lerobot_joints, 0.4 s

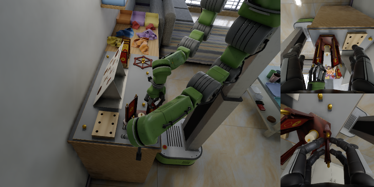R joints -55 6 58 37 135 128 -18, 361 203 986, -1 -1 -100, -89 -46 1, 12, tips 19 -14 146, 18 14 146, -18 14 147, -18 -14 146. L joints 42 2 76 20 132 156 -108, 435 420 1035, -3 -42 -91, 100 -8 0, 126, tips 18 74 147, 18 -74 147, -18 -74 147, -18 74 147. Torso joints 834. Base. Camera 475 736 1645, -4 -68 -74, -100 -3 8
{"right_j1.pos": -54.8, "right_j2.pos": 5.7, "right_j3.pos": 58.5, "right_j4.pos": 37.5, "right_j5.pos": 134.6, "right_j6.pos": 127.9, "right_j7.pos": -18.5, "right_grip.pos": 9, "right_thumb_x.pos": 18.7, "right_thumb_y.pos": -14.1, "right_thumb_z.pos": 146.4, "right_index_x.pos": 18.4, "right_index_y.pos": 13.8, "right_index_z.pos": 146.1, "right_middle_x.pos": -18.4, "right_middle_y.pos": 14.1, "right_middle_z.pos": 146.6, "right_ring_x.pos": -18.4, "right_ring_y.pos": -13.8, "right_ring_z.pos": 146.3, "left_j1.pos": 42.2, "left_j2.pos": 2.4, "left_j3.pos": 76.1, "left_j4.pos": 20.2, "left_j5.pos": 131.9, "left_j6.pos": 156.1, "left_j7.pos": -108.0, "left_grip.pos": 100, "left_thumb_x.pos": 18.4, "left_thumb_y.pos": 74.1, "left_thumb_z.pos": 146.9, "left_index_x.pos": 18.4, "left_index_y.pos": -74.3, "left_index_z.pos": 146.8, "left_middle_x.pos": -18.4, "left_middle_y.pos": -74.3, "left_middle_z.pos": 146.9, "left_ring_x.pos": -18.4, "left_ring_y.pos": 74.1, "left_ring_z.pos": 146.7, "t1.pos": 834.4, "forward.pos": 0.0, "left.pos": 0.0, "turn_left.pos": 0.0}

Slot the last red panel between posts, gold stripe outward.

{"right_j1.pos": -53.7, "right_j2.pos": 3.8, "right_j3.pos": 68.0, "right_j4.pos": 35.9, "right_j5.pos": 128.0, "right_j6.pos": 137.6, "right_j7.pos": -23.6, "right_grip.pos": 11, "right_thumb_x.pos": 18.7, "right_thumb_y.pos": -15.0, "right_thumb_z.pos": 146.4, "right_index_x.pos": 18.4, "right_index_y.pos": 13.9, "right_index_z.pos": 146.1, "right_middle_x.pos": -18.4, "right_middle_y.pos": 15.1, "right_middle_z.pos": 146.6, "right_ring_x.pos": -18.4, "right_ring_y.pos": -14.1, "right_ring_z.pos": 146.4, "left_j1.pos": 43.0, "left_j2.pos": 1.3, "left_j3.pos": 76.7, "left_j4.pos": 20.9, "left_j5.pos": 132.3, "left_j6.pos": 156.5, "left_j7.pos": -107.7, "left_grip.pos": 100, "left_thumb_x.pos": 18.4, "left_thumb_y.pos": 74.0, "left_thumb_z.pos": 146.9, "left_index_x.pos": 18.4, "left_index_y.pos": -74.2, "left_index_z.pos": 146.9, "left_middle_x.pos": -18.4, "left_middle_y.pos": -74.2, "left_middle_z.pos": 147.0, "left_ring_x.pos": -18.4, "left_ring_y.pos": 73.7, "left_ring_z.pos": 146.9, "t1.pos": 834.4, "forward.pos": 0.1, "left.pos": -0.1, "turn_left.pos": 0.0}
